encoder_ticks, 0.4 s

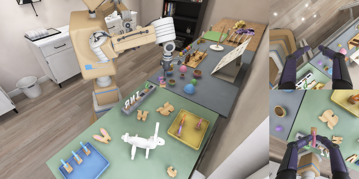R joints 116 32 -124 105 -66 14 -80, 400 -269 967, 2 -1 -100, -50 -87 0, 6, tips 0 -11 146, 0 11 147. L joints 107 42 -111 134 -73 -19 0, 369 261 958, 35 -2 -94, 94 1 35, 23, tips 0 20 146, 0 -20 147. Torso joints 535. Base. Camera -12 -940 1547, 21 72 -66, 95 -30 -2
3365,2408,642,3241,1299,2205,1140,6,0,-11,146,0,11,147,3265,2528,782,3569,1214,1834,2043,23,0,20,146,0,-20,147,535,0,0,2048

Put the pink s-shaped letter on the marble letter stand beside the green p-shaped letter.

3373,2314,652,3278,1344,2209,913,0,0,-7,144,0,4,144,3266,2529,783,3570,1213,1836,2043,23,0,21,146,0,-20,147,534,0,0,2048
